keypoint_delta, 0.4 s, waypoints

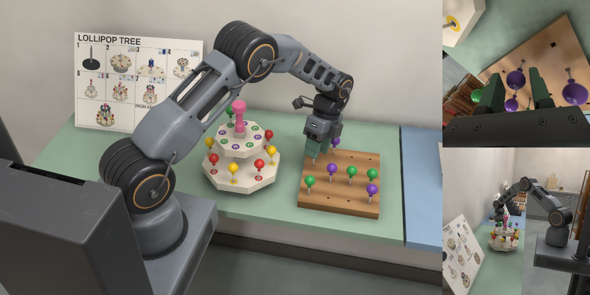R 205 812 876, -19 96 -23, 67 29 68, 39. Base. Camera 894, -4 67 74, 100 6 0

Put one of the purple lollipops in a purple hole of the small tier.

R500500500512505512488494488 B500500500
